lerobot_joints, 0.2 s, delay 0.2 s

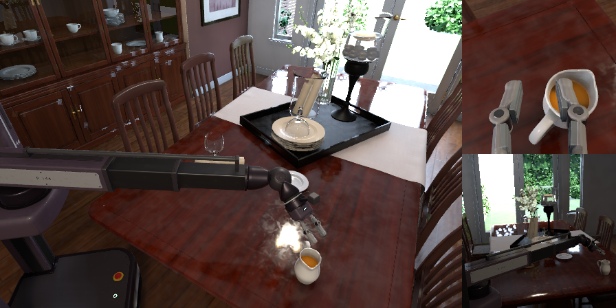R joints 14 184 184 -48 -55 -114, 952 -345 155, 41 -73 -55, -88 -46 -4, 29. Torso joints 522. Camera 609 -816 819, 15 80 -58, 98 -18 1
{"j1.pos": 13.9, "j2.pos": 183.7, "j3.pos": 183.7, "j4.pos": -48.1, "j5.pos": -55.2, "j6.pos": -114.5, "grip.pos": 41, "t1.pos": 521.8}

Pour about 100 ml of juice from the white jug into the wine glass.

{"j1.pos": 13.7, "j2.pos": 182.9, "j3.pos": 182.9, "j4.pos": -49.5, "j5.pos": -54.8, "j6.pos": -113.6, "grip.pos": 41, "t1.pos": 500.3}
